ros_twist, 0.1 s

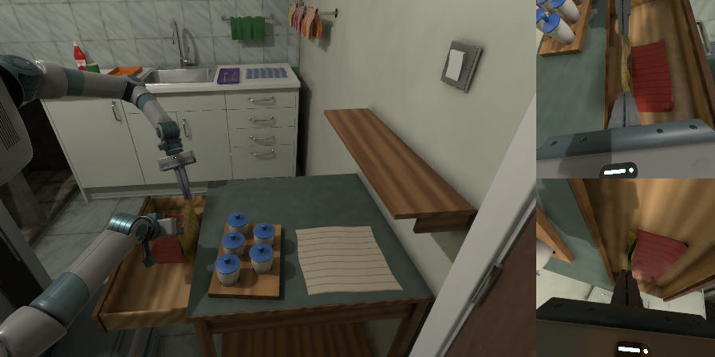R 516 17 778, 22 69 -69, -97 10 -21, 2. L 515 204 779, 23 -53 -82, -97 -10 -21, 2. Base. Camera 766 -711 1437, 5 84 -54, 100 -7 -2

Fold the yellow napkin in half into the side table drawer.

right_twist: {linear: {x: -0.058, y: 0.003, z: -0.025}, angular: {x: 0.10, y: -0.11, z: 0.00}}
right_gripper: {position: 0.000}
left_twist: {linear: {x: -0.061, y: 0.001, z: -0.029}, angular: {x: 0.00, y: 0.00, z: 0.00}}
left_gripper: {position: 0.000}
cmd_vel: {linear: {x: 0.000, y: 0.000}, angular: {z: 0.00}}
